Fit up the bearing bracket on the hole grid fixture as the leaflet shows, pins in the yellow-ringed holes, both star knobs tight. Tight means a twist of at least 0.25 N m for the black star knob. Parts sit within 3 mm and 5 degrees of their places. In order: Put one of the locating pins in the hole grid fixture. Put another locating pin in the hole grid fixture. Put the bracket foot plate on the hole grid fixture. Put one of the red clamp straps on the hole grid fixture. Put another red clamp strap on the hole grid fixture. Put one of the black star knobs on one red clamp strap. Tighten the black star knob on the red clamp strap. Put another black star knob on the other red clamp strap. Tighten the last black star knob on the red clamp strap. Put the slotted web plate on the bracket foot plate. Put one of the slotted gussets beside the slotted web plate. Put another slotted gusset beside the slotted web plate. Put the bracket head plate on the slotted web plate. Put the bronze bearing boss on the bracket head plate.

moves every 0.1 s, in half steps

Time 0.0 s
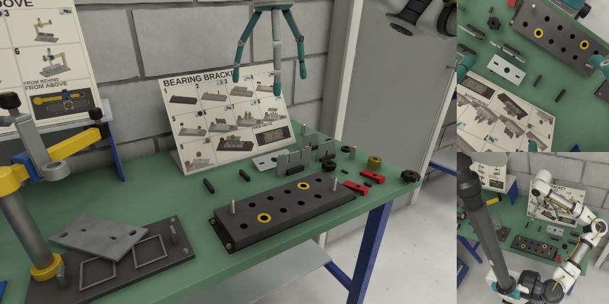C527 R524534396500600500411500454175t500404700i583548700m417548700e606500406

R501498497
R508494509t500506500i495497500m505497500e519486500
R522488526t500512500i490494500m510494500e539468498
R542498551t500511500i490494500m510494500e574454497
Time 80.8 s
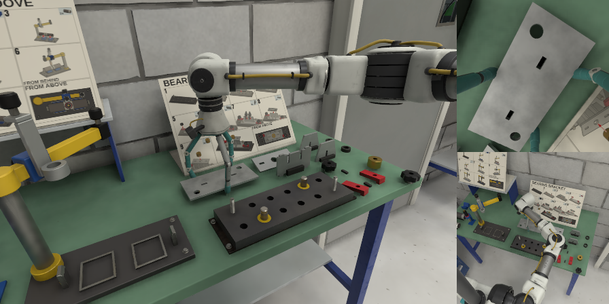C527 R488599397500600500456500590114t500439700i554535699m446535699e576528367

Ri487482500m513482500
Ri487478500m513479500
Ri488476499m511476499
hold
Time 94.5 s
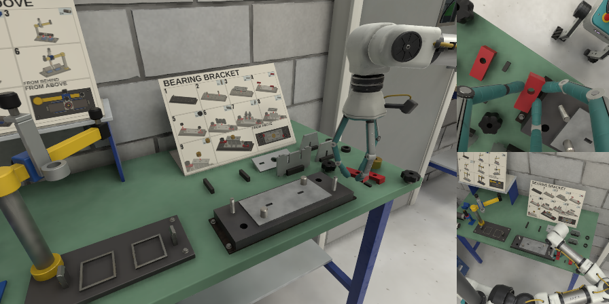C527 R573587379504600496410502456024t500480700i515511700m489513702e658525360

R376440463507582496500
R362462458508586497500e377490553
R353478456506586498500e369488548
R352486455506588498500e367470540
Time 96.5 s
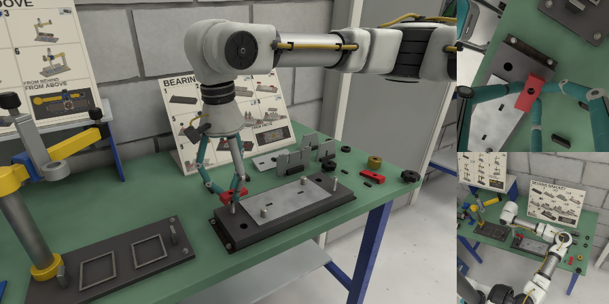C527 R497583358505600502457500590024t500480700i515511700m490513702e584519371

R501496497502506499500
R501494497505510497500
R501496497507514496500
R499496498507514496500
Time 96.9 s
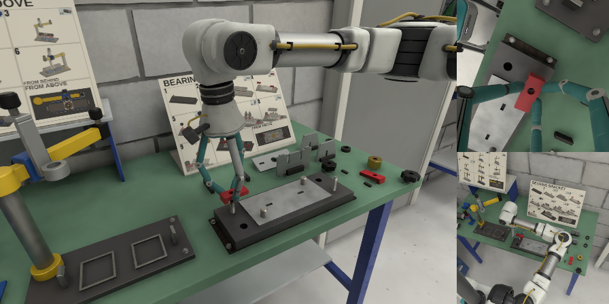C527 R498583358507600504461499592024t500480700i515511700m490513702e584518370

hold
R500498500503506498500
hold
R501498497
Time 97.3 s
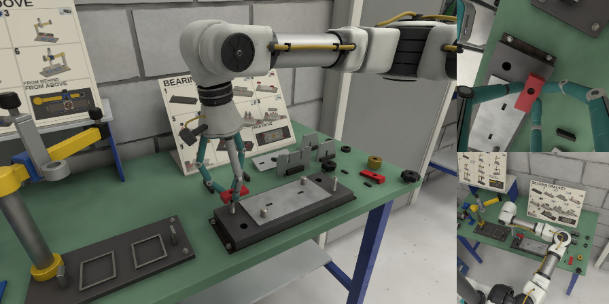C527 R498583359508600505465498594024t500480700i515511700m490513702e583518370

hold
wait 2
R500498496
R500500496501500502500
R500502496
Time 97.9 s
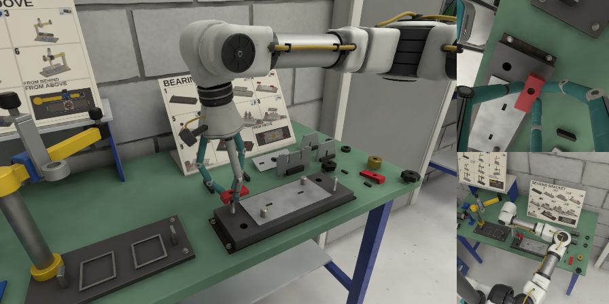C527 R498583358507600506465497594024t500480700i515511700m490513702e583518370

R500504496
R500506496
R498508497
R499510498
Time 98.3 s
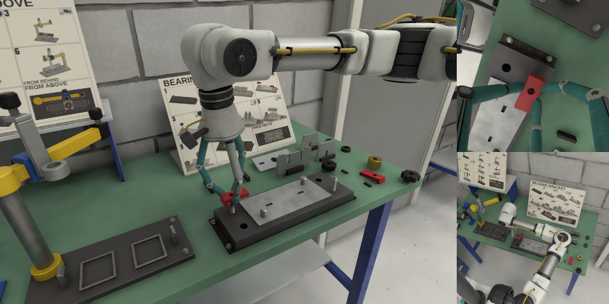C527 R498584358507600506465497594024t500480700i515511700m490513702e583519370

R499512498
R499512498
R498514497
R498512497
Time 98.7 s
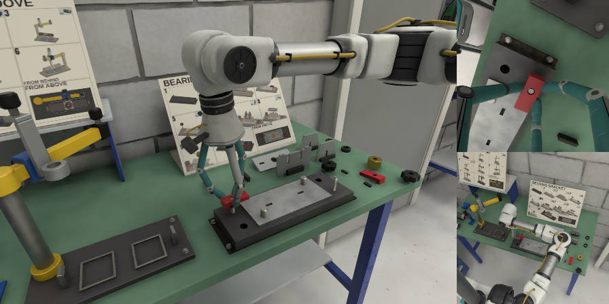C527 R498587358507600506465497594024t500480700i515511700m489513702e583520370

R500512496
R500512496
R500512496
R499512498
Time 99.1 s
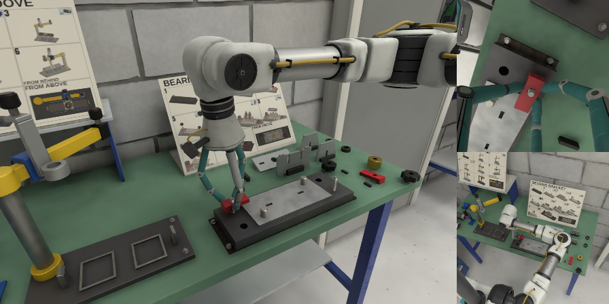C527 R498589358507600506465497594024t500480700i515511700m489513702e583521370

R499512498
R499512498
R499512498
R501512497
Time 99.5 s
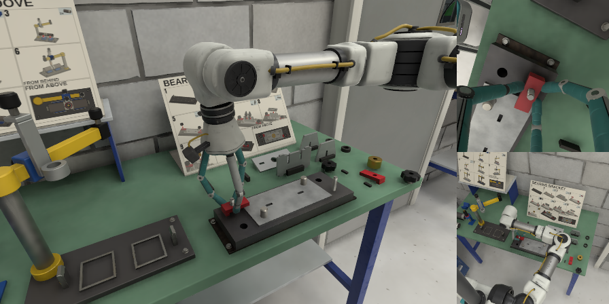C527 R498591358507600506465497594024t500480700i515511700m490513702e583523370

R500512496
hold
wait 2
R499500498t500499500i500498500m502495499
Rt500499500i500499500m501498500
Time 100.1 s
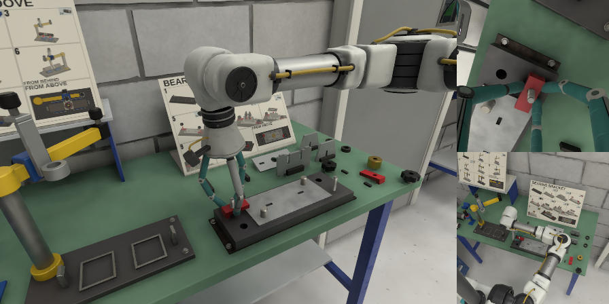C527 R498592358507600506465497594024t500480700i515511700m490513702e583524370

Ri501500500m499500500
Rt500501500m498501500
Rt500499500i502501500m498501500
Rt500498500i503501500m497501500
Rt500495500i505502500m494502500
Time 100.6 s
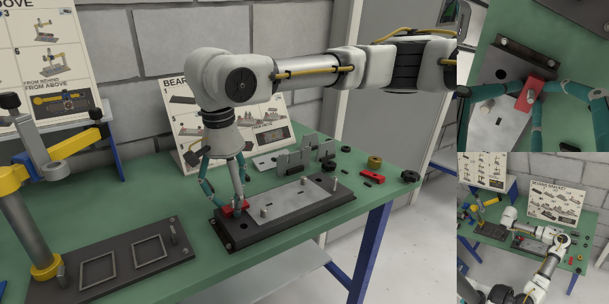C527 R498593358507600506465497594031t500476700i518513700m487515702e583524370

Rt500490499i509504499m486504498
Rt500490500i510504500m486503498
Rt500495500i506502500m488501498
Rt500500501
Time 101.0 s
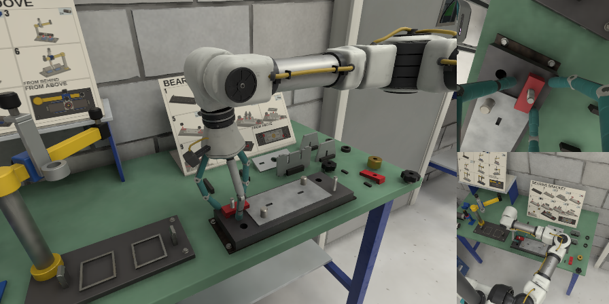C527 R498593358507600506465497594053t500466700i528516700m472517700e583524370

Rt500501500m499499500
hold
Rm501499500
R498494497
R501476497500496500500
R507454500499490498500e509472503
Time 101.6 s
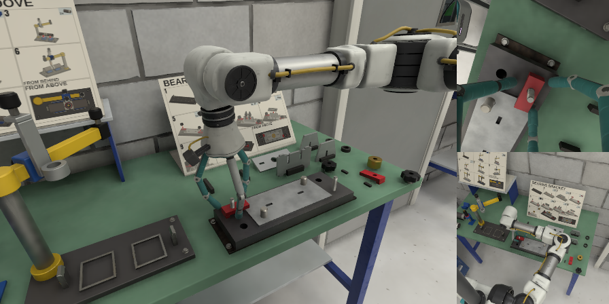C527 R498592358507600506464497593052t500467700i528516700m472516699e583523370

R537444505497476499500e538466511
R571446514494460499500
R607462519492446498500
R629478527492438498500
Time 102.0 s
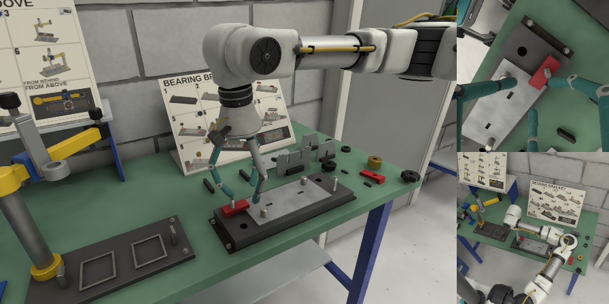C527 R508584360506600505446499584052t500467700i528516700m472516699e592519372

R642492528492434498500
R647500529492432498500
R647502529492432498500
R648504531492432498500
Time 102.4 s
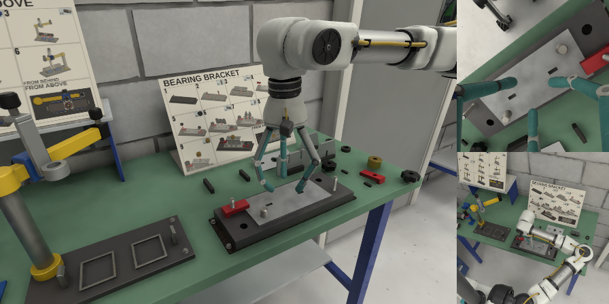C527 R530584365505600503420502560052t500467700i528516700m472516699e615520374

R647506529492432498500e651502477
R648506531492430498500e657498466
R648504531492430498500
R648504534491430501500
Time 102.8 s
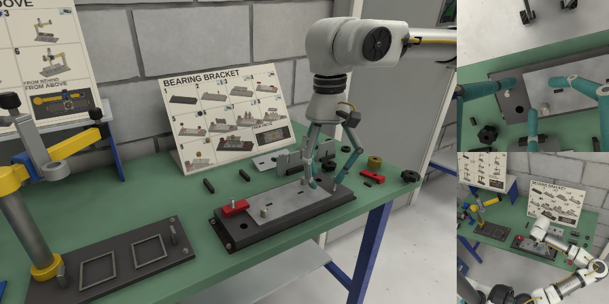C527 R553585370504600500404504527052t500467700i528516700m472516699e638520370

R647504537491432501500
R644504543491432501500
R641504552494430502500
R633504562494430502500
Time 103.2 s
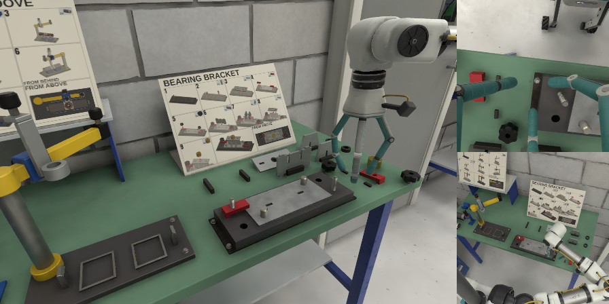C527 R575586377503600497400503491052t500467700i528516700m472516699e659520360

R621506574494434502500
R605512578494438502500
R582526569495448503500
R557536552497458502500
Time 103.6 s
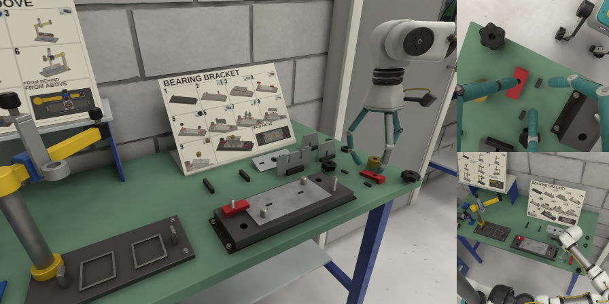C527 R590589388503600494408500461052t500467700i528516700m472516699e670520353

R534530531
R516520514500486500500
R505506504
hold
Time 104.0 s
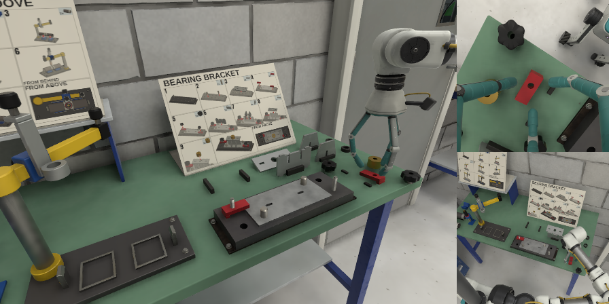C527 R594592391503600494412500453052t500467700i528516700m472516699e672521351

hold
hold
R500514496
R498530494502498499500e503502498
R498542494
